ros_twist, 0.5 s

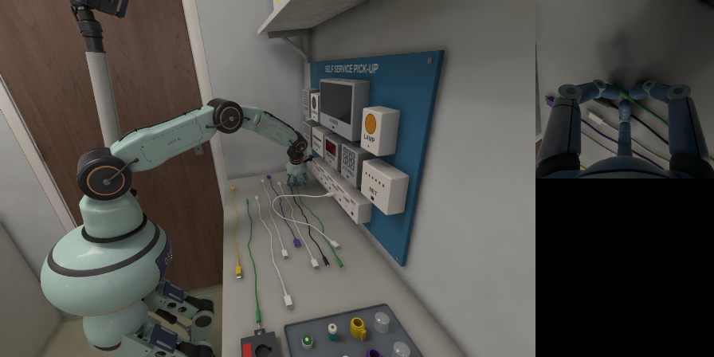R 590 369 6, 4 36 -93, -11 -93 -36, 16, tips 0 -16 133, 13 8 133, -13 8 133. Base. Camera 319 -678 539, 12 90 -42, 98 -17 -9

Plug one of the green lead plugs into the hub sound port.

twist: {linear: {x: 0.000, y: 0.000, z: -0.001}, angular: {x: -0.02, y: 0.00, z: 0.00}}
gripper: {position: 0.005}
thumb: {thumb_x: 0.000, thumb_y: 0.011, thumb_z: -0.001}
index: {index_x: -0.003, index_y: -0.003, index_z: -0.001}
middle: {middle_x: 0.001, middle_y: 0.000, middle_z: -0.001}
cmd_vel: {linear: {x: 0.000, y: 0.000}, angular: {z: 0.000}}
